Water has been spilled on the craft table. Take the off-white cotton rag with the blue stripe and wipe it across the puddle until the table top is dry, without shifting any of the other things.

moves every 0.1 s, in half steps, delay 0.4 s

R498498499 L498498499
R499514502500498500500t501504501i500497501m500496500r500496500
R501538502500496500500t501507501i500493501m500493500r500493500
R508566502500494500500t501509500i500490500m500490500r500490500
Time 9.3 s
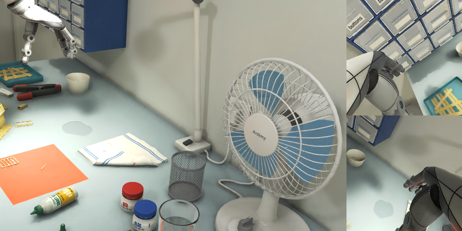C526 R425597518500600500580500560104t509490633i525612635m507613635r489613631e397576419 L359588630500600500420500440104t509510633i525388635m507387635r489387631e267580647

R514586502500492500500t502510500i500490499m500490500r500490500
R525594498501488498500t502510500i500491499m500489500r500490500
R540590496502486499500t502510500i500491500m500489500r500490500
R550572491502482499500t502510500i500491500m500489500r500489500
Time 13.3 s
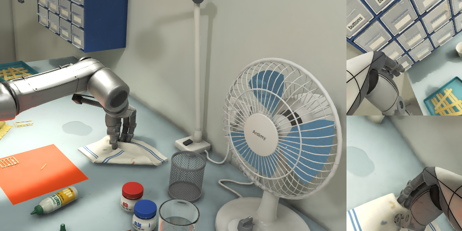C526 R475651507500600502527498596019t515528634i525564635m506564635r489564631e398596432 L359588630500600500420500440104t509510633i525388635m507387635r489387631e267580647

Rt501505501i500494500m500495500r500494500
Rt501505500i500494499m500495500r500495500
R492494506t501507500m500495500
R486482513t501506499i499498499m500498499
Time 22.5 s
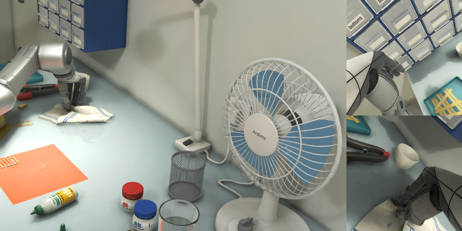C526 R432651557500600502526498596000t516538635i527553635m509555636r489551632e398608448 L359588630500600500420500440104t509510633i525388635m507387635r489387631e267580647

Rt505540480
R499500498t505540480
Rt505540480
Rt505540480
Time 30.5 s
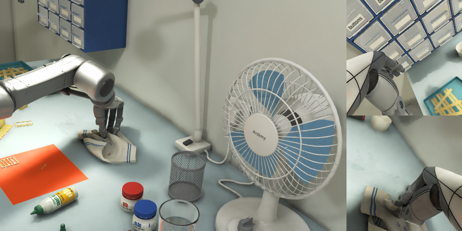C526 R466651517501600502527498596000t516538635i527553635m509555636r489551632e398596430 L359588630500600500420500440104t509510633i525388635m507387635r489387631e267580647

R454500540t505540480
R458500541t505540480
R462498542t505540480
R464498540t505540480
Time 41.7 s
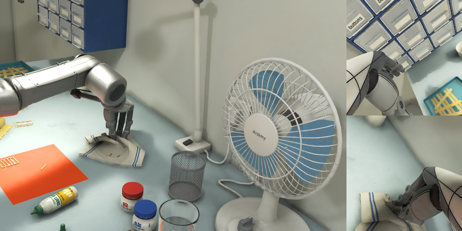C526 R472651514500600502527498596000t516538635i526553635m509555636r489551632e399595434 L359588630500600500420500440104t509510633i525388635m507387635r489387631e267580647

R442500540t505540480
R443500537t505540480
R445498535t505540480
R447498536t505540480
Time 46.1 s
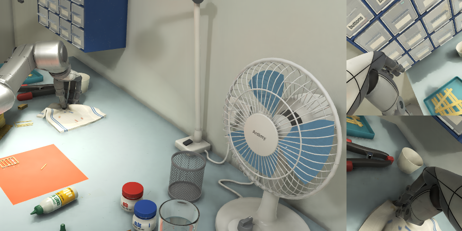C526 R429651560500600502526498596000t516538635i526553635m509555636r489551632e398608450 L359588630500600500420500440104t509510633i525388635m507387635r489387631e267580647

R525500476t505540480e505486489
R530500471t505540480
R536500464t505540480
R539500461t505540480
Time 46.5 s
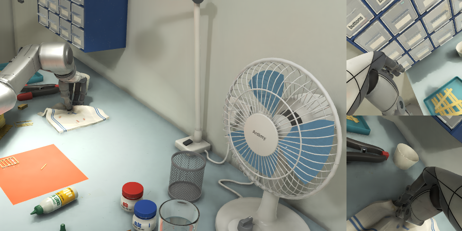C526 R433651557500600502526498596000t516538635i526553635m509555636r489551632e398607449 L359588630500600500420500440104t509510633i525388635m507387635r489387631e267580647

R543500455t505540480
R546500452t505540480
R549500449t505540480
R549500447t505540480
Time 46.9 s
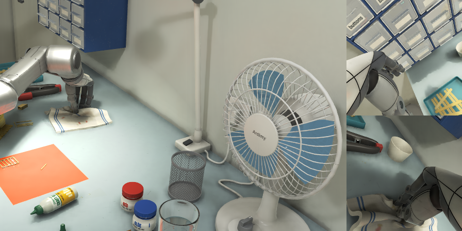C526 R440651551500600503526498596000t516538635i526553635m509555636r489551632e399604445 L359588630500600500420500440104t509510633i525388635m507387635r489387631e267580647

R550500445t505540480
R550500443t505540480
R550500443t505540480
R549500441t505540480
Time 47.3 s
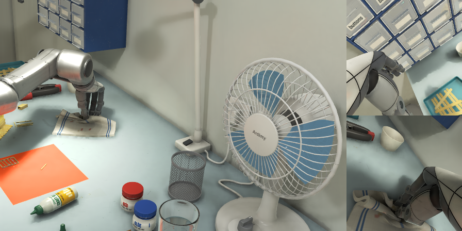C526 R449651542500600503526497596000t516538635i526553635m509555636r489551632e399601440 L359588630500600500420500440104t509510633i525388635m507387635r489387631e267580647

R546500442t505540480
R544500443t505540480
R543498447t505540480
R538496450t505540480
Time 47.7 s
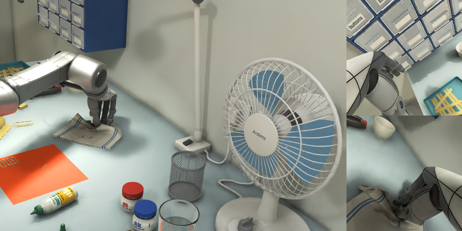C526 R461651529500600503526497596000t516538635i526553635m509555636r489551632e399598436 L359588630500600500420500440104t509510633i525388635m507387635r489387631e267580647

R532496457t505540480
R526496464t505540480
R517494474t505540480
R510494484t505540480
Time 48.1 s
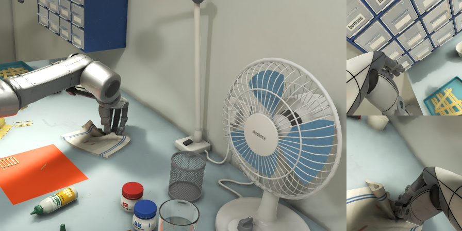C526 R470651517500600503526497596000t516538635i526553635m509554636r489551632e399596434 L359588630500600500420500440104t509510633i525388635m507387635r489387631e267580647

R504494493t505540480
Rt505540480
Rt505540480
Rt505540480
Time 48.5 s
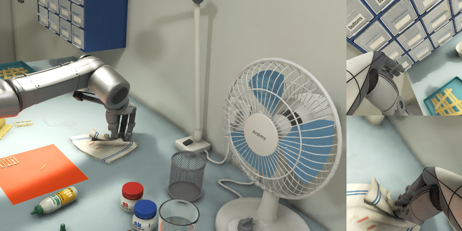C526 R475651510500600503526497596000t516538635i526553635m509554636r489551632e399595434 L359588630500600500420500440104t509510633i525388635m507387635r489387631e267580647

Rt505540480
Rt505540480
Rt505540480
Rt505540480
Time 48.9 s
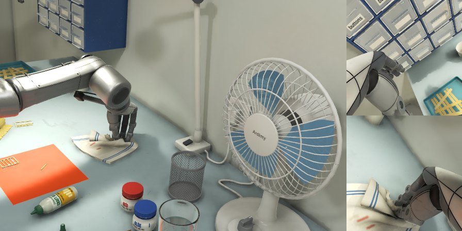C526 R476650509500600502526498596000t516538635i526553635m509554636r489551632e399595434 L359588630500600500420500440104t509510633i525388635m507387635r489387631e267580647

Rt505540480
Rt505540480
Rt505540480
Rt505540481i492478489
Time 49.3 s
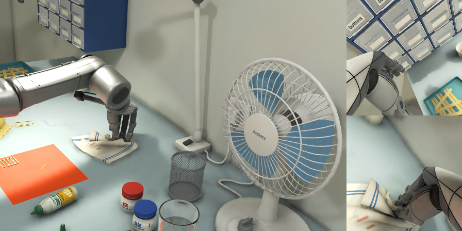C526 R476650509500600502526498596000t516538635i526553635m509554636r489551632e399595434 L359588630500600500420500440104t509510633i525388635m507387635r489387631e267580647

Rt503531486i495486493m497493495r500506501
R496494501t499503497i500511501m499513500r499522502
Rt496477500i500532502m500532501r500533501
R498492499t495467500i496542501m499535500r500531499
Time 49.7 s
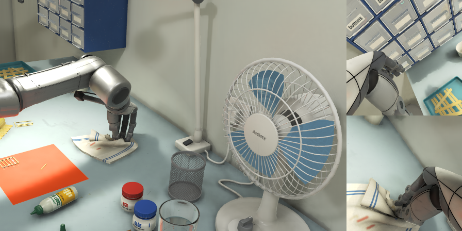C526 R476650509500600502526498596000t516538635i526553635m509554636r489551632e399595434 L359588630500600500420500440104t509510633i525388635m507387635r489387631e267580647

R498478499t495470500i497529498e505488505
R499460498t498486499m499511498r500511498e506476500
R501444490t499497500i499502499m500503499
R503436480
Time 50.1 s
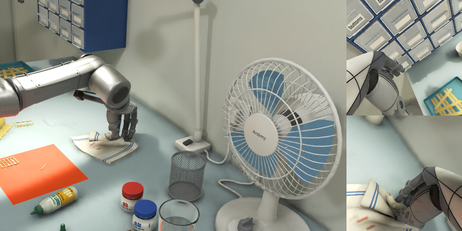C526 R476650509500600502526498596014t516536634i528565637m508569637r488572634e399595434 L359588630500600500420500440104t509510633i525388635m507387635r489387631e267580647

R510434463
R514440446
R515454444
R512468456
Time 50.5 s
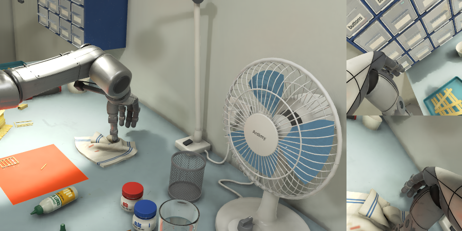C526 R476641508500600502526498596070t512508634i525594635m506594635r489594631e400590432 L359588630500600500420500440104t509510633i525388635m507387635r489387631e267580647

R507480475
R501490490
hold
hold
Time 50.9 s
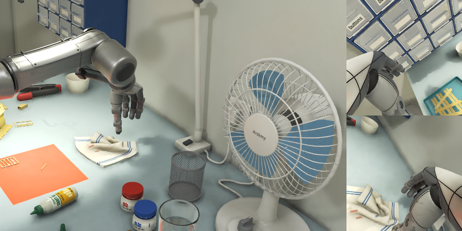C526 R479631499501600503526497596069t512508634i525594635m506594635r489594631e400584428 L359588630500600500420500440104t509510633i525388635m507387635r489387631e267580647

hold
hold
hold
hold
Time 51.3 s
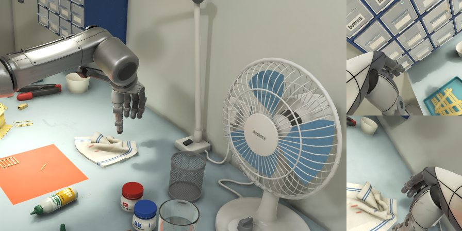C526 R480629495500600503526497596069t512508634i525594635m506594635r489594631e400583427 L359588630500600500420500440104t509510633i525388635m507387635r489387631e267580647

hold
hold
hold
hold
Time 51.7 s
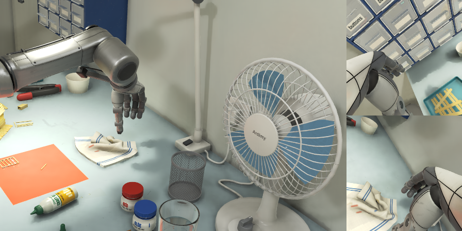C526 R480629495500600502526498596069t512508634i525594635m506594635r489594631e400583427 L359588630500600500420500440104t509510633i525388635m507387635r489387631e267580647

hold
hold
hold
hold
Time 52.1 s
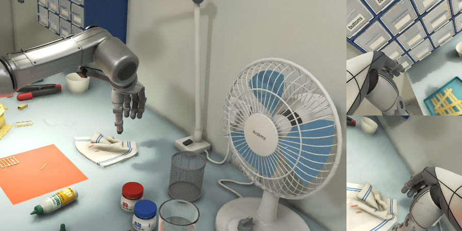C526 R480629495500600502526498596069t512508634i525594635m506594635r489594631e400583427 L359588630500600500420500440104t509510633i525388635m507387635r489387631e267580647

hold
hold
hold
hold
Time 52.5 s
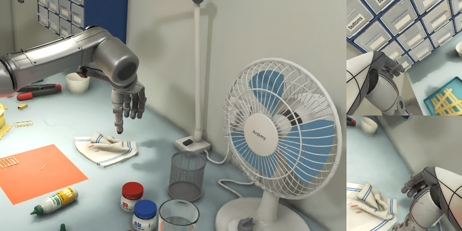C526 R480629495500600502526498596069t512508634i525594635m506594635r489594631e400583427 L359588630500600500420500440104t509510633i525388635m507387635r489387631e267580647

hold
hold
hold
hold
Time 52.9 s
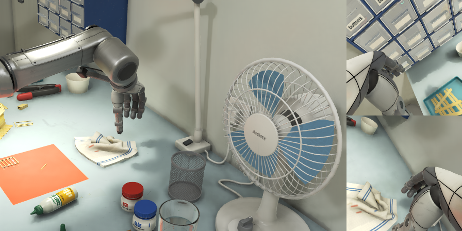C526 R480629495500600502526498596069t512508634i525594635m506594635r489594631e400583427 L359588630500600500420500440104t509510633i525388635m507387635r489387631e267580647

hold
hold
hold
hold
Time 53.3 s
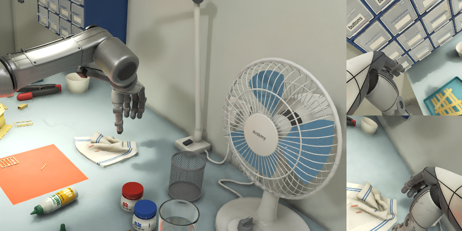C526 R480629495500600502526498596069t512508634i525594635m506594635r489594631e400583427 L359588630500600500420500440104t509510633i525388635m507387635r489387631e267580647

hold
hold
hold
hold
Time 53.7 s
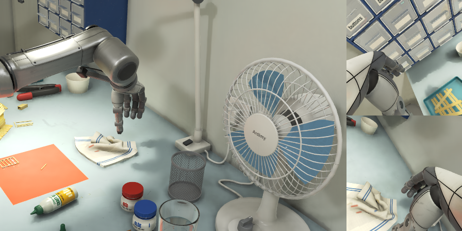C526 R480629495500600502526498596069t512508634i525594635m506594635r489594631e400583427 L359588630500600500420500440104t509510633i525388635m507387635r489387631e267580647

hold
hold
hold
hold
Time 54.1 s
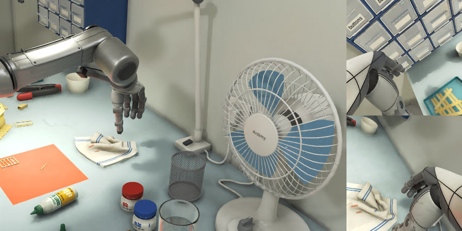C526 R480629495500600502526498596069t512508634i525594635m506594635r489594631e400583427 L359588630500600500420500440104t509510633i525388635m507387635r489387631e267580647

hold
hold
hold
hold
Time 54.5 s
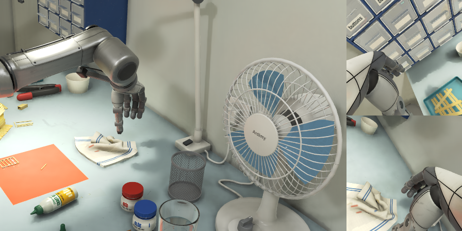C526 R480629495500600502526498596069t512508634i525594635m506594635r489594631e400583427 L359588630500600500420500440104t509510633i525388635m507387635r489387631e267580647

hold
hold
hold
hold
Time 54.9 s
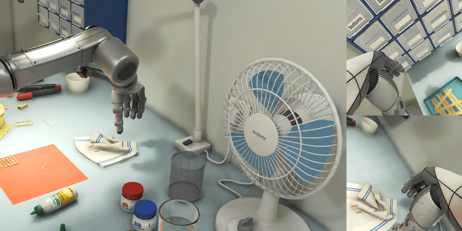C526 R480629495500600502526498596069t512508634i525594635m506594635r489594631e400583427 L359588630500600500420500440104t509510633i525388635m507387635r489387631e267580647

R491500502501490498500t500498500i500501500m500502500r500502500
R483504502501480498500t499495499i500505500m500505500r500505500
R477506502500472500500t499492499i500508500m500508500r500508500
R472506503499468502500t498490500i500510500m500510500r500510500
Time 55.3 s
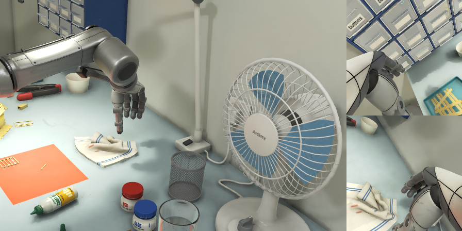C526 R480629495500600502526498596069t512508634i525594635m506594635r489594631e400583427 L359588630500600500420500440104t509510633i525388635m507387635r489387631e267580647

R470508504500466500500t498490500i500510500m500510500r500510500
R470508504500464500500
R470508502500464500500
R472508503500464500500
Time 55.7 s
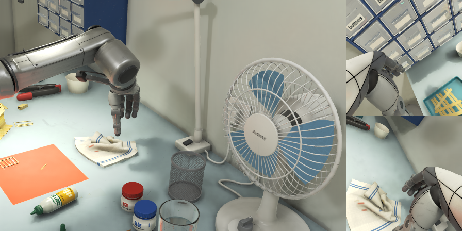C526 R477631496500600503511497599082t511502634i525601636m506600635r489601631e400584428 L359588630500600500420500440104t509510633i525388635m507387635r489387631e267580647

R472510503498464501500
R477510502498464501500
R479510503500464500500
R479510503500464500500
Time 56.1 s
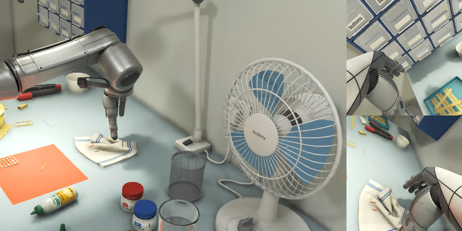C526 R471633497500600503484497599099t509494634i525609636m506608635r488609631e401585431 L359588630500600500420500440104t509510633i525388635m507387635r489387631e267580647

R473524501498464501500e506504539
R468536502498468499500e507510529
R475536502500474500500
R484526500500482500500
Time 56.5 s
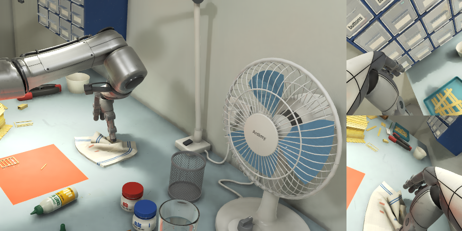C526 R467635497500600503462497592099t509493634i525609636m506608635r488609631e402586437 L359588630500600500420500440104t509510633i525388635m507387635r489387631e267580647

R492510500500490500500
hold
hold
hold
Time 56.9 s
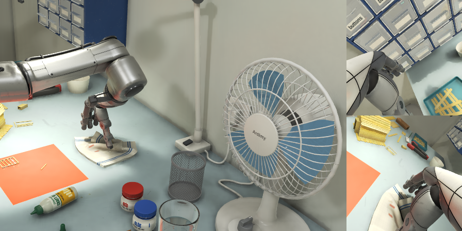C526 R462642497499600502441498581099t509493634i525609636m506608635r488609631e403588441 L359588630500600500420500440104t509510633i525388635m507387635r489387631e267580647

R492516500
R487532501
R489532501
R492522500
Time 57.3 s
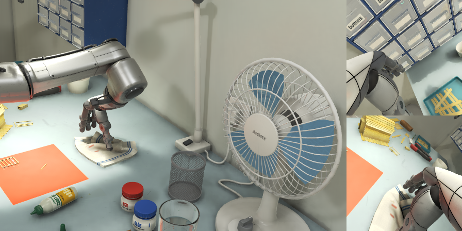C526 R462644497499600502437497578099t509493634i525609636m506608635r488609631e403589442 L359588630500600500420500440104t509510633i525388635m507387635r489387631e267580647

R494512498
R493506502
R481500516498494499500
R466498528498490499500
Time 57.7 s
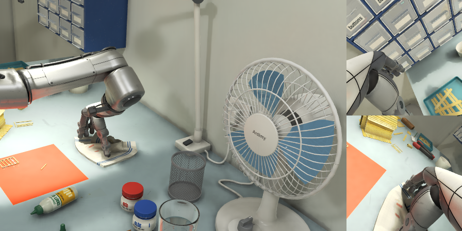C526 R460649498499600502437497578099t509493634i525609636m506608635r488609631e402592442 L359588630500600500420500440104t509510633i525388635m507387635r489387631e267580647

R457498536500488500500
R455498538502486501500
R454498540502484501500t500501500
R454498540500486500500e503504513
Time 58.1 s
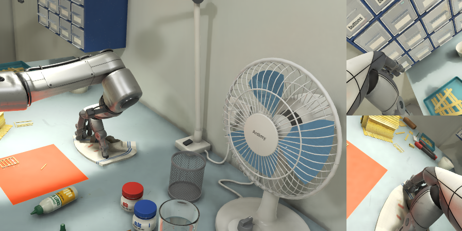C526 R458651500499600501435498576100t509493634i525609636m506608635r488609631e402593442 L359588630500600500420500440104t509510633i525388635m507387635r489387631e267580647

R456498540499488502500
R459498537499488502500m500501500
R464498534500492500500
R470498529500496500500
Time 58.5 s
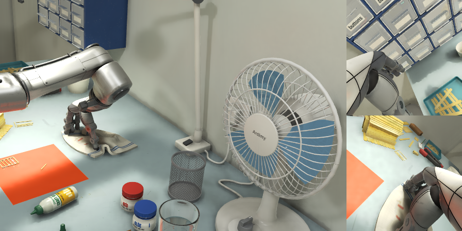C526 R449651508499600502428498569099t509493634i525609636m506608635r488609631e401595441 L359588630500600500420500440104t509510633i525388635m507387635r489387631e267580647

R474498526502498501500
R477498525
R479498523
R480498522
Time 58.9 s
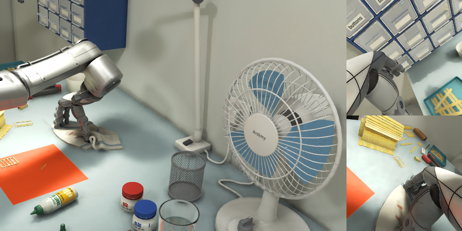C526 R441651516499600501423499564099t509493633i525609636m506609635r488609631e401596443 L359588630500600500420500440104t509510633i525388635m507387635r489387631e267580647

R480498522
R480500520
R482498520
R482498520
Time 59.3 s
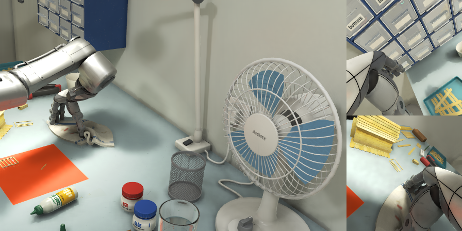C526 R437651521499600501423498563099t509493633i525609636m506609635r488609631e401598444 L359588630500600500420500440104t509510633i525388635m507387635r489387631e267580647

R482498522t500501501
R482498522
R482498522
R480498520
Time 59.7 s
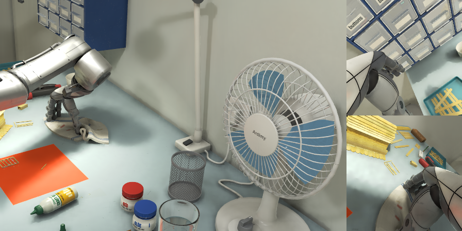C526 R433651526498600501423498563099t509493633i525609636m506609635r488609631e401599445 L359588630500600500420500440104t509510633i525388635m507387635r489387631e267580647

R480498520t500503501i500498501m500499500r500497500
R482500522t500508502i500495501m500497500r500495500
R482498522t500514502i499492501m500496500
R483498518t500520502i499490501m500495500e502500515
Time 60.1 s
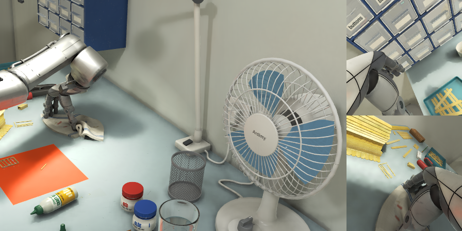C526 R430651530499600501423498563099t509493634i525609636m506609635r488609631e401600447 L359588630500600500420500440104t509510633i525388635m507387635r489387631e267580647

R489500511t499515501m500496500r500498500e503496511
Rt499505499i500498500r500497500e502500509
Rt498497499i500502499r500497500
Rt498494499r500497500
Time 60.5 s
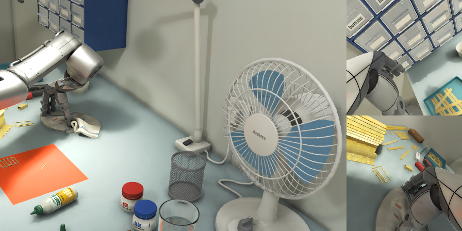C526 R427651535499600501423498563089t510499636i525603637m506606635r489605631e401601449 L359588630500600500420500440104t509510633i525388635m507387635r489387631e267580647

Rt498493499i501503499r500497500
R501500490
R505500483t499495499i500502500m500501500
R506500479t499496499
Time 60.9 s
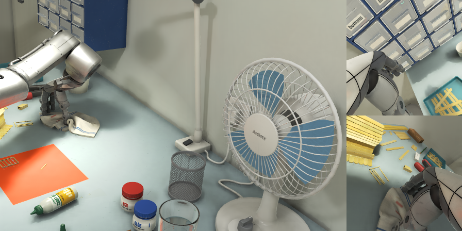C526 R426651536499600501423498563076t512508636i524599637m506602635r489601631e401600450 L359588630500600500420500440104t509510633i525388635m507387635r489387631e267580647

R506500479i500501500
R508498479
R510498480t500498499
R511500482
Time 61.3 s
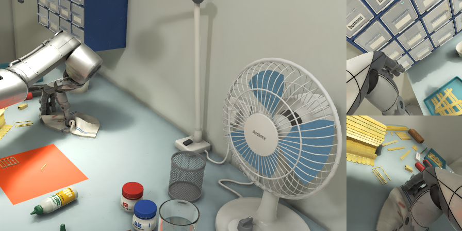C526 R426651534499600502423498563084t511502635i525602636m506602635r489599631e401600449 L359588630500600500420500440104t509510633i525388635m507387635r489387631e267580647

R511500482
R511498482r500499500
R511498482m500499500r500498500
R513498483
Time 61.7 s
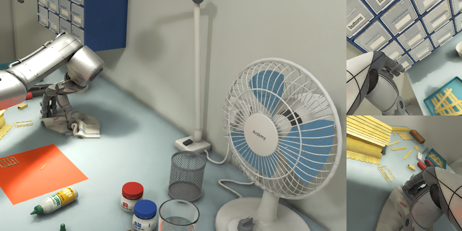C526 R428651530498600502423498563087t510499634i525603636m506603635r489599631e401600446 L359588630500600500420500440104t509510633i525388635m507387635r489387631e267580647

R513498481
R514498479t500501500
R518498478
R525498478500502500500
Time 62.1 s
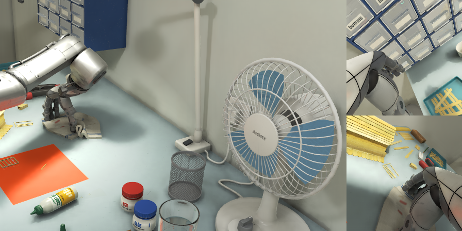C526 R431651526498600502423498563088t510499634i525603636m506603635r489598631e400599444 L359588630500600500420500440104t509510633i525388635m507387635r489387631e267580647

R533498476498504499500i500499499
R540498475498506499500
R546498475500508500500m500499500r500499500
R548498474501510498500t500501500i500499500m500498500r500498500
